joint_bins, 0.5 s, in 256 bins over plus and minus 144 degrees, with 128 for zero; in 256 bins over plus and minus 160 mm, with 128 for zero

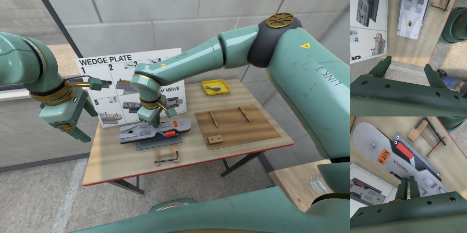R joints 110 7 -111 95 -103 82 6, 435 16 80, 0 1 -100, -81 58 1, 9. L joints 109 55 -93 124 135 -111 16, 401 219 171, 0 0 -100, -100 -1 0, 88. Torso joints 311. Base. Head -10 52. Camera 151 -12 480, 61 -11 -79, -17 -98 0

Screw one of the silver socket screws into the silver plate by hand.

125 129 131 128 124 132 184 0 128 128 128 128 128 128 128 204 128 128 128 128 128 128
